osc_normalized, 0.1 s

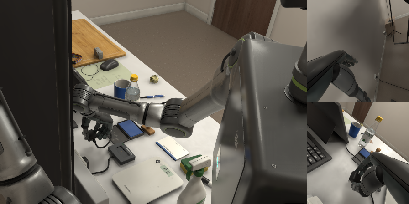R 546 -599 827, 16 7 -98, -51 -85 -14, 30, tips 18 33 147, 25 80 149, 5 80 149, -15 73 145, -33 75 130. L 708 -27 1254, 0 0 -100, -100 0 0, 114, tips 18 13 147, 25 -124 148, 5 -124 149, -15 -125 145, -33 -123 122. Camera 235 470 1787, 7 -81 -58, -98 -16 11

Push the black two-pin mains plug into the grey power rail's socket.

[-0.005, -0.005, 0.000, 0.000, 0.000, 0.000, 0.74, 0.000, 0.000, 0.000, 0.000, 0.000, 0.000, 0.000, 0.000, 0.000, 0.000, 0.000, 0.000, 0.000, 0.000, 0.000, 0.000, 0.000, 0.000, 0.000, 0.000, 0.000, -1.00, 0.000, 0.000, 0.000, 0.000, 0.000, 0.000, 0.000, 0.000, 0.000, 0.000, 0.000, 0.000, 0.000, 0.000, 0.000]
